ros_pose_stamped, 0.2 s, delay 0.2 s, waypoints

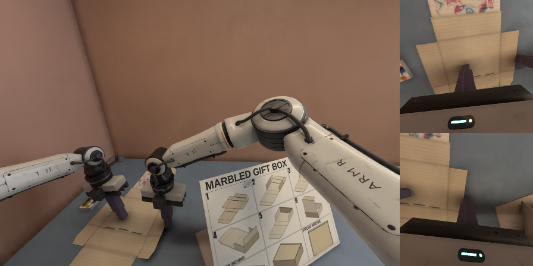R 488 -21 19, 0 0 -100, -46 -89 0, 0. L 572 139 16, -9 -18 -98, -45 -87 20, 0. Base. Camera 157 -29 492, 88 -29 -38, -31 -95 0
right_pose: {position: {x: 0.4877, y: -0.0207, z: 0.0193}, orientation: {x: 0.971, y: -0.237, z: -0.002, w: 0.001}}
right_gripper: {position: 0.0000}
left_pose: {position: {x: 0.5718, y: 0.1386, z: 0.0158}, orientation: {x: 0.967, y: -0.234, z: -0.022, w: 0.099}}
left_gripper: {position: 0.0000}
base: {forward: 0.0000, left: 0.0000, turn_left: 0.000}

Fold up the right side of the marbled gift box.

right_pose: {position: {x: 0.4962, y: -0.0065, z: 0.0418}, orientation: {x: 0.968, y: -0.236, z: 0.023, w: -0.086}}
left_pose: {position: {x: 0.5711, y: 0.1377, z: 0.0133}, orientation: {x: 0.965, y: -0.239, z: -0.025, w: 0.101}}
left_gripper: {position: 0.0004}
base: {forward: -0.0006, left: 0.0000, turn_left: 0.000}
